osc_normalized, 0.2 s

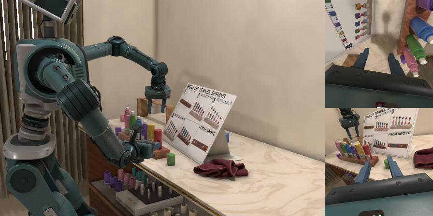R 372 -185 111, 64 77 -8, 77 -64 1, 45. L 474 226 146, 0 31 -95, -100 -3 0, 52. Base. Camera 139 -1430 497, 21 96 -20, 98 -22 0

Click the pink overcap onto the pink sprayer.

[0.000, 0.000, 0.000, 0.000, 0.000, 0.000, 0.17, -0.083, 0.330, -0.058, -0.063, -0.003, -0.014, 0.06, 0.000, 0.000, 0.000]
